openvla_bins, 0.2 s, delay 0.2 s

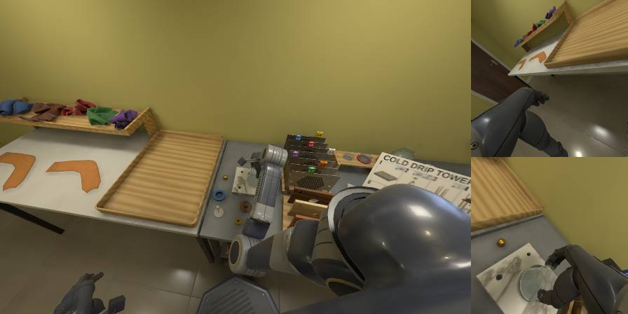R 97 64 740, 1 70 72, -14 -71 69, 47, tips 15 15 125, 24 76 126, 6 77 125, -10 43 56, -22 41 51. L -383 402 456, -9 62 78, 67 62 -42, 96, tips 15 12 123, 21 -106 124, 4 -106 125, -13 -107 122, -28 -104 102. Base. Head -26 46. Camera 686, 0 -70 -72

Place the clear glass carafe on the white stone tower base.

128 129 129 128 128 128 121 128 113 130 129 136 129 128 136 130 128 128 128 128 128 128 128 128 128 128 128 128 255 128 128 128 128 128 128 128 128 128 128 128 128 128 128 128 128 128 128 128 128
